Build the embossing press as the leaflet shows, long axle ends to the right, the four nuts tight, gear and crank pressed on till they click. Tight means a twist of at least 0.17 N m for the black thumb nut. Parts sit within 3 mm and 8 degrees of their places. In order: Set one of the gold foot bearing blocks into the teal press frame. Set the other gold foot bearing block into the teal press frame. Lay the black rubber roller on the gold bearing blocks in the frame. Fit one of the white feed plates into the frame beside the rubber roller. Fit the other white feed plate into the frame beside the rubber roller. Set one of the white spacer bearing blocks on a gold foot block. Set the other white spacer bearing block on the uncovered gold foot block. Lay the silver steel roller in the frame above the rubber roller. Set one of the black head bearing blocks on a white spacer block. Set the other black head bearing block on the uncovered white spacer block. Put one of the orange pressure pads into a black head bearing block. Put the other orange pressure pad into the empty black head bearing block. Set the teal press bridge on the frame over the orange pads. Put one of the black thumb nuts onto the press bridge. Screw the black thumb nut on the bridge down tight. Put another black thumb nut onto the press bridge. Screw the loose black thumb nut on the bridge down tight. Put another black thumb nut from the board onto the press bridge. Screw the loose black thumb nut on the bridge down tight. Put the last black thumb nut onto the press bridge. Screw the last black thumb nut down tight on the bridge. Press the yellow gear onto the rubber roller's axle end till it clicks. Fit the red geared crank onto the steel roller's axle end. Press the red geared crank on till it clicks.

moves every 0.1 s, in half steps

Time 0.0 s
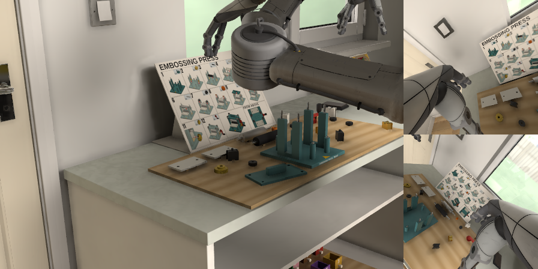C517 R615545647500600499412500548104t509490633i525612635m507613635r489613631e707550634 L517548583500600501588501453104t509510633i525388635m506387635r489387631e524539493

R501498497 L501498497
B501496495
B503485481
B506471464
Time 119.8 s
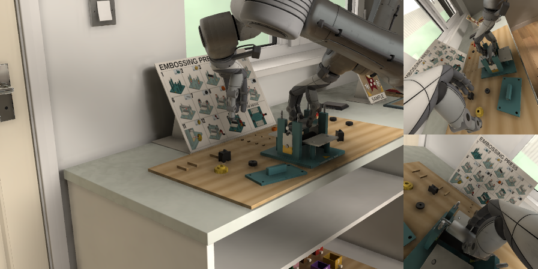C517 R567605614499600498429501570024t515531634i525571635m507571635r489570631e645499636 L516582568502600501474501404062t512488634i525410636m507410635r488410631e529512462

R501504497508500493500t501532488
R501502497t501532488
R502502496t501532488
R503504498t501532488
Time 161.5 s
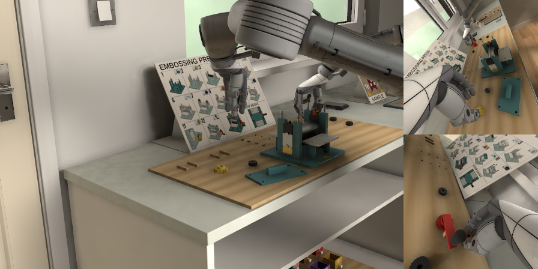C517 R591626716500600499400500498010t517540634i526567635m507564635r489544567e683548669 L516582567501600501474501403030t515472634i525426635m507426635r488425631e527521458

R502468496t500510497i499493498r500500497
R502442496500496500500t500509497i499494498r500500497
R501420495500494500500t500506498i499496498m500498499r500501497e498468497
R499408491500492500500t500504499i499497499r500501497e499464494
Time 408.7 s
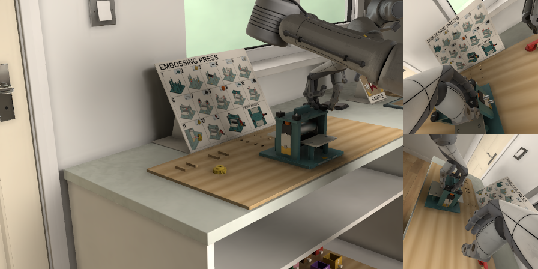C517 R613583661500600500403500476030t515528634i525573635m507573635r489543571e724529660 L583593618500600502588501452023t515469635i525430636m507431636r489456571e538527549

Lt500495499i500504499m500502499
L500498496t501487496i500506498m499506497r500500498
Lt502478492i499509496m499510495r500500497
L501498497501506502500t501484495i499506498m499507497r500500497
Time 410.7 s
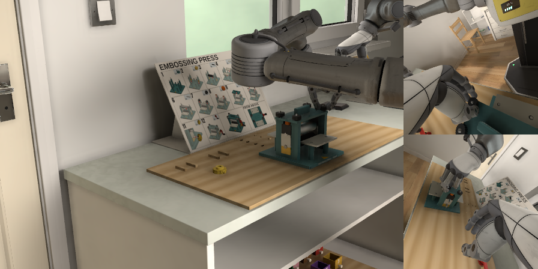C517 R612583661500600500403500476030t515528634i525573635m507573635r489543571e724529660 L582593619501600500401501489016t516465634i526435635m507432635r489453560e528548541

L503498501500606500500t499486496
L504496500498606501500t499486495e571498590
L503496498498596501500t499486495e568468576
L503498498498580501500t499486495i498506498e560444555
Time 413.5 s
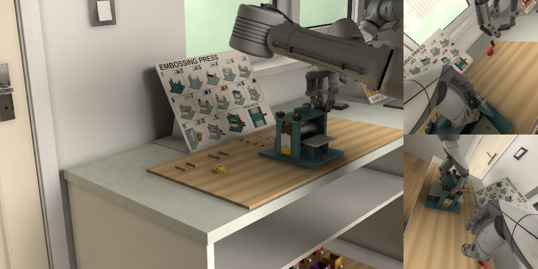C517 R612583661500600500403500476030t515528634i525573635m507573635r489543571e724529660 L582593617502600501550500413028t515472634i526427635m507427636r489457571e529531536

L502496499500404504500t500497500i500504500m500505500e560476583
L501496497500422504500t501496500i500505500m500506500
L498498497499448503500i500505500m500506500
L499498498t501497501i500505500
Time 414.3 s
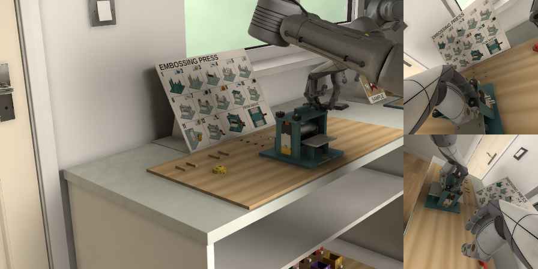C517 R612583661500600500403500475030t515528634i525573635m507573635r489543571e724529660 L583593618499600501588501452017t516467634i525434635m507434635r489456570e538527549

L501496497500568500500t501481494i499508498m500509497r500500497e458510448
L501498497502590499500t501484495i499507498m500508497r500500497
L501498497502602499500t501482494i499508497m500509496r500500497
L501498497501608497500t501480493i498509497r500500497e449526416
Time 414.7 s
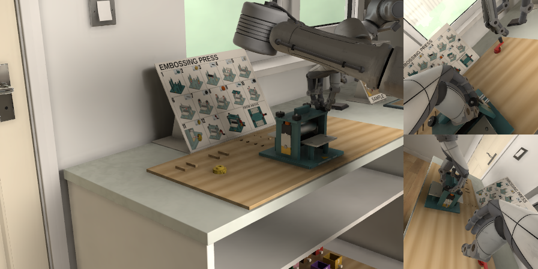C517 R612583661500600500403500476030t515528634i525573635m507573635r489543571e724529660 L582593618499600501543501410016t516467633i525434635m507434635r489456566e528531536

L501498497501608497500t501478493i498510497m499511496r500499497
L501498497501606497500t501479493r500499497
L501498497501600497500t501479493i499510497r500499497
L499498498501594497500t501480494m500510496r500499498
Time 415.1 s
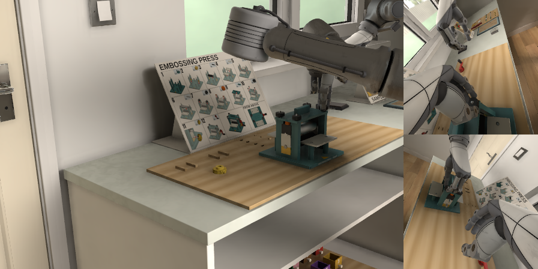C517 R612583661500600500403500476030t515528634i525573635m507573635r489543571e724529660 L582593618500600500466500406016t516466634i525434635m506435635r489455562e523531524

L500498500501590497500t500483494i499509497m500508496r500499498e497534515
L502498499501594497500t500484495i499508498m500507497r500499499e495580535
L501498497499600498500t500485495i499507498m500506497r500499499
L501498497499604498500t500485496i499506498m500505498
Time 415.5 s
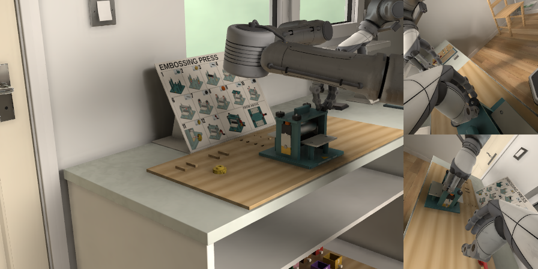C517 R612583661500600500403500476030t515528634i525573635m507573635r489543571e724529660 L582593619501600500412501452016t516466634i526434635m506435635r489454560e523542530

L503500498497606499500t500486496
L502500496497606499500t499486496e551532595
L502500496498606501500t499486496
L502498496498606501500t499486496
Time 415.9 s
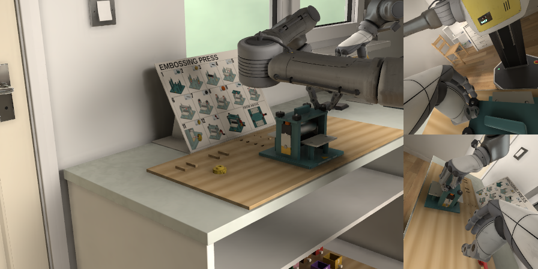C517 R612583661500600500403500476030t515528634i525573635m507573635r489543571e724529660 L583593620502600500404501529016t516467634i526434635m506435635r489454560e532550548

L502498496497604502500t499486496e571486581
L502498496498588504500t499485496e564450562
L502498496498566504500t499485496e553442543
L502498496499536503500t499485496
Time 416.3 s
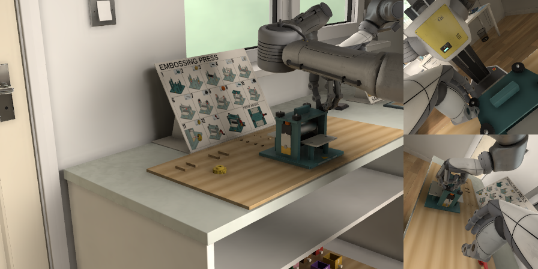C517 R612584661500600500403500475030t515528634i525573635m507573635r489543571e724530660 L584593620501600499437502578016t516467634i526434635m506436635r489454560e544542560

Lt499485495
L502498496499502503500t499486495
Lt499486495m500504498
Lt499486496
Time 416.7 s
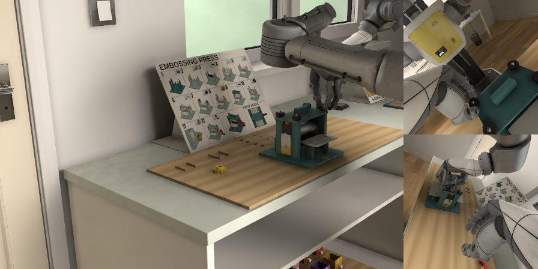C517 R612583661500600500403500475030t515528634i525573635m507573635r489543571e724529660 L584593620501600498446502584016t516467634i526434635m506436635r489454560e545541561

Lt499484495i499507498m500505498e502516503
Lt499482495i499508498m500506498e500536507
Lt499486496i499506498m500504498e501542509
L502498496501506502500t500495499i499502499m500502499
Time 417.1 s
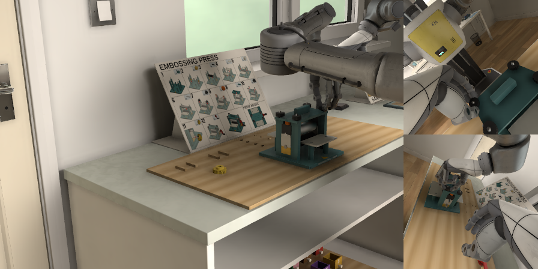C517 R612583661500600500403500476030t515528634i525573635m507573635r489543571e724529660 L584593620500600498446502584016t516467634i526434635m507436635r489454560e545547562

L502496496t500501500i499500500m500500499
L500496496499480503500t500501500i500499500m500499500
L498496497499448503500t500501500i500499500m500499500
L498498497499420503500i500499500m500498501e459500457
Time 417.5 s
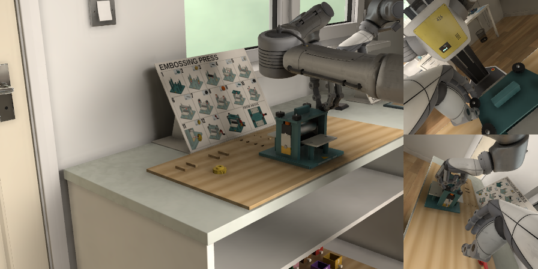C517 R613583661500600500403500476030t515528634i525573635m507573635r489543571e724529660 L584593620500600498433501575020t515469634i526433635m507435635r489454560e542547559

L497498495500402500500t500502499i500497500m500497500
L497498495500394500500t500502499i500497500m500496500e438494422
L497498495502390499500
L500498496502390499500t500501500i500498500m500496500r500502504e447472408
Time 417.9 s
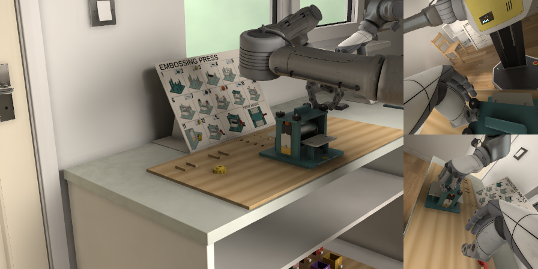C517 R612583661500600500403500475030t515528634i525573635m507573635r489543571e724529660 L583593620500600498400500507025t515471633i526430635m507431635r489454560e530545543

L500498496502392499500t500500501i500498500m500496500r500503507
L498496497502396499500i500498500r500503507e472444421
L498498497503400498500r500501506
L500496496504406500500r500500504
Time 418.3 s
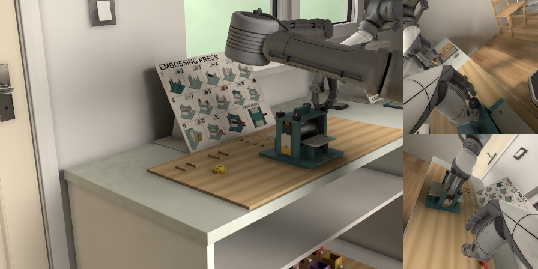C517 R612583661500600500403500476030t515528634i525573635m507573635r489543571e724530660 L582593619501600498425499434028t515472634i526428635m507427635r489457568e524532527

L501496495503414498500r500499503
L503498494503414498500r500500502e490518487
L501500495503404501500e487554510
L499502498503396501500
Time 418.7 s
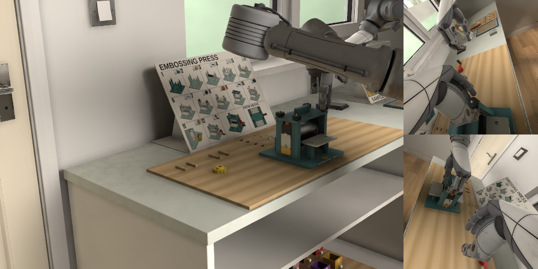C517 R612583661500600500403500476030t515528634i525573635m507573635r489543571e724529660 L582593618502600499482499402028t515472634i526428635m507427635r489457571e523532524

L501500502503392501500
L504498500501392502500e541484578
L504498500502390503500
L502498499502396503500t500498500i500501500m500502500
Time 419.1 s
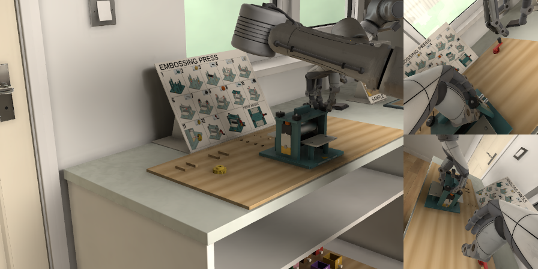C517 R613583661500600500403500476030t515528634i525573635m507573635r489543571e724529660 L583593617502600501560500420028t515472634i526428635m507427635r489457571e530531539

L501496497500414504500t501495500i500504500m500504500e557480573
L501496497500436504500m500504500
L501496497499466503500t501496500i500504500m500504500
Lt501497500i500504500m500504500
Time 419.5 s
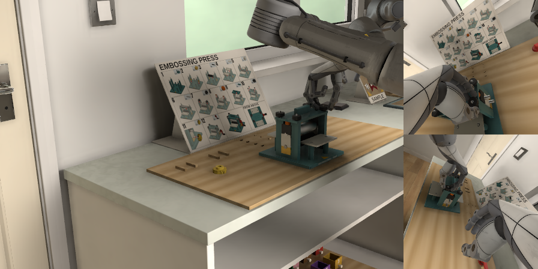C517 R612583661500600500403500475030t515528634i525573635m507573635r489543571e724529660 L583593617501600502589500455021t516467634i526431635m507431635r489457571e538528549

L499498498t500493498i499503499m500503499r500500499
L499498498501508502500t502481493i498508497m499508496r500500497
L501498497501530502500t503474490i498511496m499510495
L501498497500558500500t502477492i499510497m500509496r500500497
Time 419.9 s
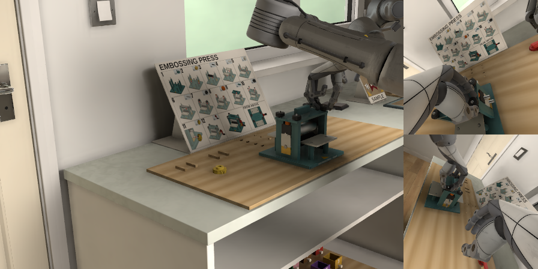C517 R613583661500600500403500475030t515528634i525573635m507573635r489543571e724529660 L583593617500600502585501448015t516464633i525433635m506433634r489457569e537529548

L498496497500584500500t502478492i499511496m500509496r500500497e450516434
L498496497502600499500t501479493i499510497r500500497
L499496498502606499500t501479493i498510497r500500497
L500496500502606499500t501480493i498509497m500509497r500499497e457518423
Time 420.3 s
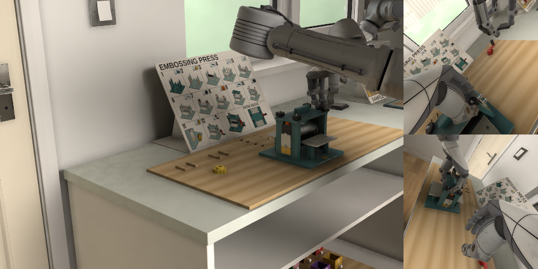C517 R612583661500600500403500476030t515528634i525573635m507573635r489543571e724529660 L583593617501600500541500409015t516464634i526433635m506433634r489457566e526533533

L500496500501606497500t501481493m500508497r500499497
L499496498501604497500t501482494i499508498m500507498r500499497
L499498498502598496500t500483494i499507498r500499498
L500498500502592496500t500484495m500506498e499514505
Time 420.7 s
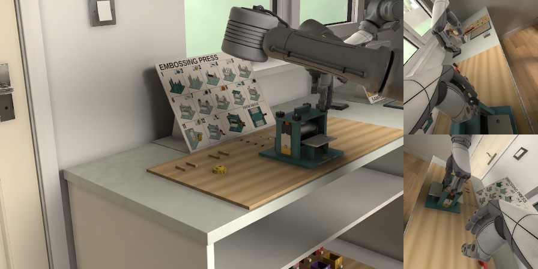C517 R612583661500600500403500476030t515528634i525573635m507573635r489543571e724529660 L582593618501600499456500410015t516464634i526434635m506434635r489455562e523531524

L500498500501592497500t500485495r500498499e498554529
L502496499499596498500t500486495i498506498m501505498
L502496499499602498500t500486495
L503498498499606498500t500486496
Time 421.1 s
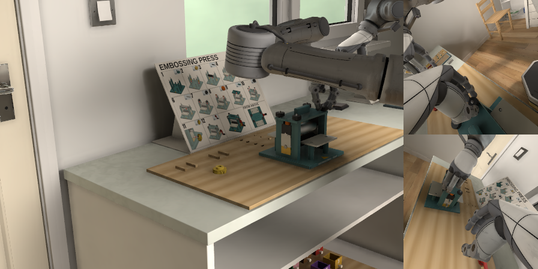C517 R612583661500600500403500476030t515528634i525573635m507573635r489543571e724530660 L582593619501600499407500462015t516465634i526433635m507433635r489454561e524543532

L503496498499606498500t500485496i499507498
L503496498497608499500t500484495m500507497e558522596
L504496495498608501500t500484495e565496592
L504496495498606501500t500485495m500506497
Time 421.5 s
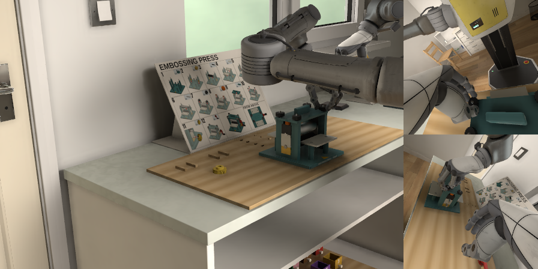C517 R612583661500600500403500476030t515528634i525573635m507573635r489543571e724529660 L582593620501600499409501540015t516465634i526433635m507433635r489454561e534548550

L504498495497594502500t500486495i499506498e567482575
L502496496497576502500t499486495m500505498e559454554
L501496495499548503500t500485495
L501496495499520503500t500484495e515508514
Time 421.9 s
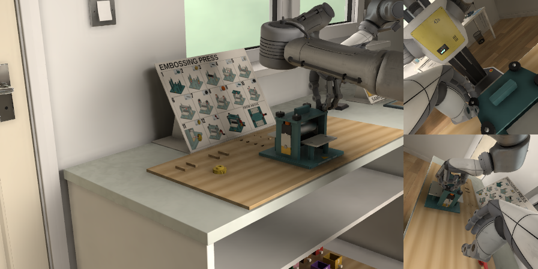C517 R613583661500600500403500475030t515528634i525573635m507573635r489543571e724529660 L583593620500600498444501583016t516466634i526434635m507434634r489454561e545542561

Lt500484495e505530509
L501496495500504500500t500492498i499503499m500503499e504530511
L501496495500510500500t500501500i500499500m500501500
L501496495498492501500m500499500
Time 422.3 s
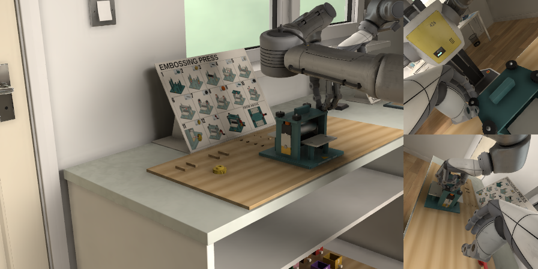C517 R612583661500600500403500476030t515528634i525573635m507573635r489543571e724529660 L583593620500600499448501586017t516466634i526434635m507433635r489454561e545547562

L502496496498460501500i500499500
L501498497500430500500t500500499i500499500m500498500
L500498496502408499500t500500499i500498500m500498500e447496445
L500498496502396499500t500502500i500497500m500496500
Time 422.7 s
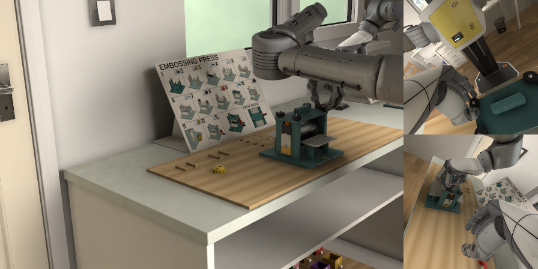C517 R612583661500600500403500476030t515528634i525573635m507573635r489543571e724529660 L583593620499600498421501561021t515469634i526432635m507432635r489454561e538547554

L498498497502392499500t500502500m500497500e439486415
L498498497502392499500
L500496496502392499500i500499500m500499500r500501503
L500496496503396498500i500498500m500499500r500501506e467454420
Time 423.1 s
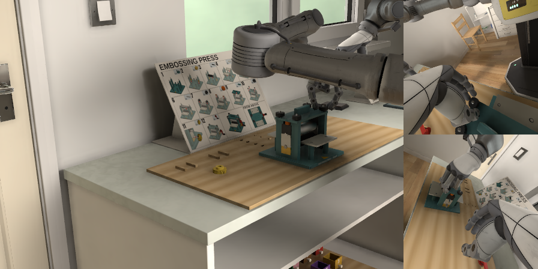C517 R612583661500600500403500476030t515528634i525573635m507573635r489543571e724529660 L582593620500600497403499474026t515471634i526429635m507429635r489454561e526541536

L500498496503400498500r500501506
L500498496503406498500r500501506
L501496495503412498500m500499501r500502505
L504498495502416499500e498482480
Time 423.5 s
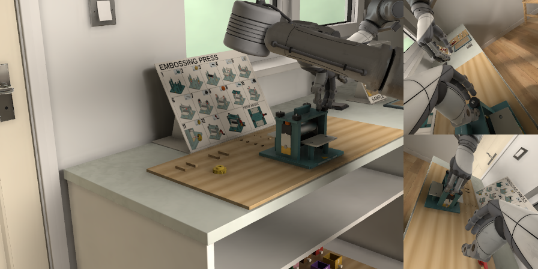C517 R613583661500600500403500476030t515528634i525573635m507573635r489543571e724529660 L582593619501600498444499417027t515471634i526428635m507428635r489456569e524528524

L504500495502410499500r500501502e491532501
L501500497503400501500
L501500497504394502500
L503498498504392502500
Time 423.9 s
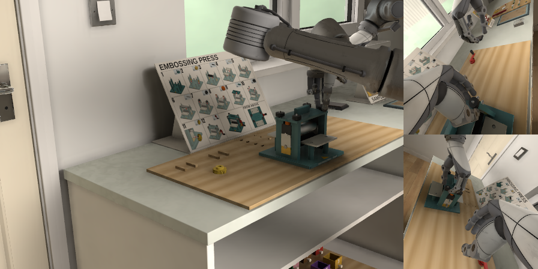C517 R612583661500600500403500476030t515528634i525573635m507573635r489543571e724530660 L582593618502600500513500401028t515471634i526428635m507427636r489457571e525532528

L503498498503392501500
L502498499501392502500t500501501i500499501m500502500e556478588
L501498497499404503500t500497501i500502501m500505500
L502498499499424505500t501496500i500504500m500506499
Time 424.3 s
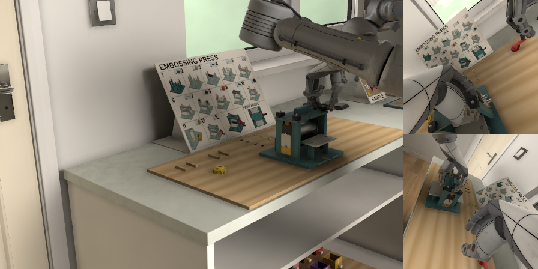C517 R613583661500600500403500476030t515528634i525573635m507573635r489543571e724529660 L583593617502600502579500439027t515471634i526427636m507429636r489457571e535528545

L501498497499452505500t501494500i500506500m500506500
L501498497499480503500t500497499i499502499m500501499
Lt501489497i499505499m500505498r500500499
L500498496t502479493i498509497m499510495r500500497
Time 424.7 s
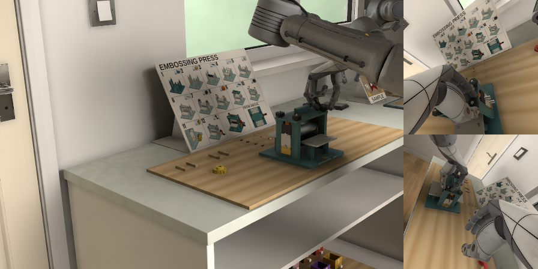C517 R612583661500600500403500475030t515528634i525573635m507573635r489543571e724529660 L583593618500600502590501457019t516467634i525432635m507432635r489457571e539528550

Lt502477492i499510497m499512495
L499496498500518500500t501483495i499507498m499509496r500500497
L499496498500546500500t501484495r500500497e474502467
L501496497500574500500t501485495i499505498r500500497
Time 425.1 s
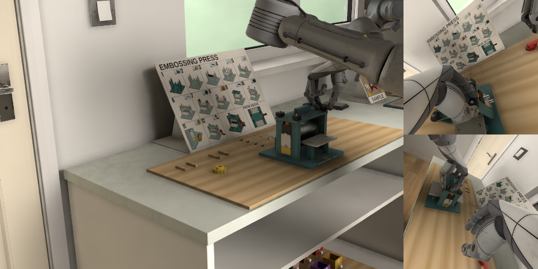C517 R613583661500600500403500476030t515528634i525573635m507573635r489543571e724529660 L583593618500600501582501443016t516465634i525434635m506433635r489457567e537528547

L501498497500594500500t501483495i499506498r500500497
L500498496502604499500t501482494i499507498m500509496r500499497e444526417
L500498496502606499500t501480494i499508498m500511496r500499497
L501498497501606497500t501481494r500499497
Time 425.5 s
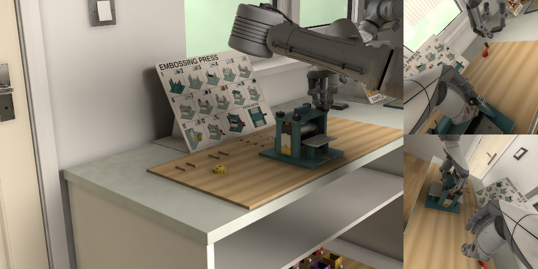C517 R612583661500600500403500476030t515528634i525573635m507573635r489543571e724529660 L583593618500600500531500405016t516465634i525434635m506433635r489456564e526532531

L501498497501606497500t501482494m500511496r500499498
L499498498502600496500t501483494i499507498m500510496
L499498498501592497500t500484495i499506498m500509497r500498499
L498498501501588497500t500485495i499505498e497534515
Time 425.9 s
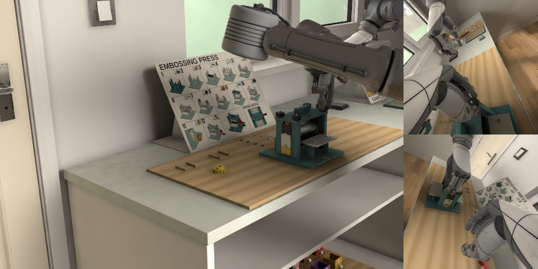C517 R612583661500600500403500476030t515528634i525573635m507573635r489543571e724529660 L582593618500600500456500410016t516465634i526434635m507433635r489455561e523530524

L500498500501592497500t500486496m499508497e495580535
L500498500501598497500t500486496i499504499
L500498500499604498500t500486496
L502498499499606498500t500486496m500507497
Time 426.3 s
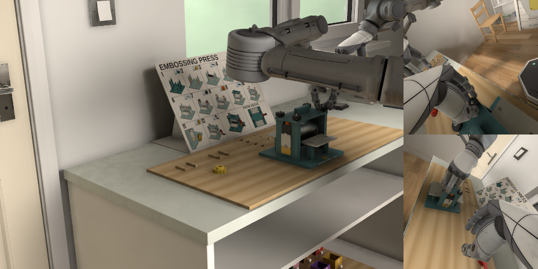C517 R612583661500600500403500476030t515528634i525573635m507573635r489543571e724530660 L582593619501600500405500470016t516466634i525434635m506433635r489453560e524545534

L502498499497608499500t500486496
L502498499497608499500t500487496e563514600
L504498500498606501500t499487496
L503498498498602501500t499488496e570486584
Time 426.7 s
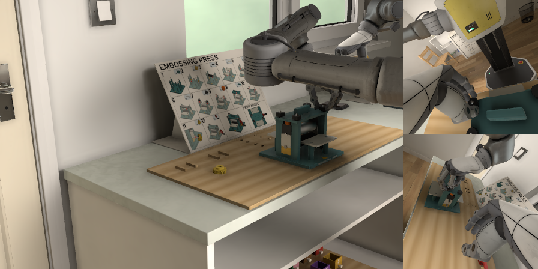C517 R612583661500600500403500476030t515528634i525573635m507573635r489543571e724529660 L583593620501600499412501547016t516466634i525434635m506433635r489453560e536550552

L503496498498588501500t499488496e564458567
L503496498498568501500t499491498i500503499m500505498e553444543
L502496496499542503500t500497500i500501500m500502500e537456527
L502494496t500501500i500499500m500499500e521468513
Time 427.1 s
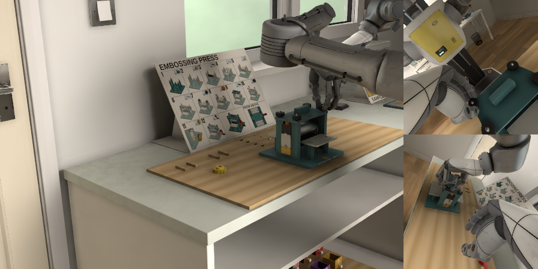C517 R612583661500600500403500475030t515528634i525573635m507573635r489543571e724529660 L583593620500600498445501583017t516466634i526434635m507433635r489453560e546540561

L502494496500482500500e501478497
L501494497500452500500i500499500m500499500
L501496497500426500500t500500499i500499500m500498500
L500498496500408500500t500503500i500496500m500496500
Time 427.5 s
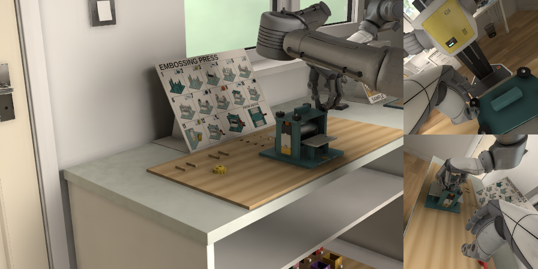C517 R613583661500600500403500476030t515528634i525573635m507573635r489543571e724529660 L583592620499600498423501564020t516468634i526432635m507431636r489453560e542537556

L500498496502402499500i499495500m500496500
L500498496502402499500i500497500e450474423
L500498496502402499500i500498500r500502505
L501496497503402498500t500501500e468452421
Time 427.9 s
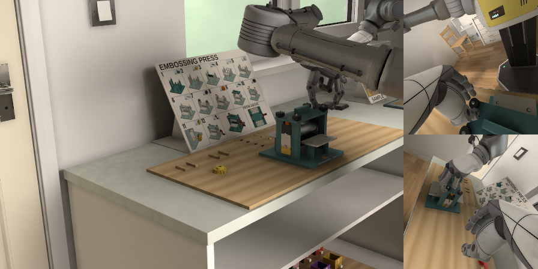C517 R612583661500600500403500476030t515528634i525573635m507573635r489543571e724529660 L582592620499600498400499495027t515471634i525428635m507428636r489454561e531531540

L500496496503400498500r500501506e484430426
L500496496503404498500r500501506e513400444
L501498497503416498500r500501505e544380468
L503500498503428498500r500501504
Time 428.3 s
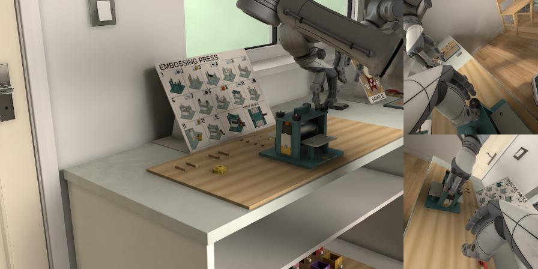C517 R612583661500600500403500476030t515528634i525573635m507573635r489543571e724529660 L582593619501600499427500432028t515471634i525427635m507428636r490456569e534510529

L505502497502434499500e637344524
L506502494500438500500
L500496496501438502500
L495492496502438503500
